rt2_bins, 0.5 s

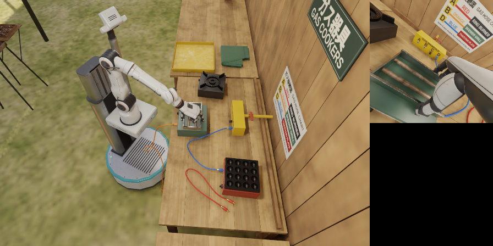R 528 126 935, 1 1 -100, 90 43 1, 86, tips 29 -4 178, 24 142 178, 9 64 89, -14 61 79, -31 59 72. Base. Camera 984 -761 2212, -30 52 -80, 88 48 -2

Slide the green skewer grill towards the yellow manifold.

0 147 96 129 128 128 128 121 128 128 128 128 128 128 128 128 128 128 128 128 128 128 128 128 128 128
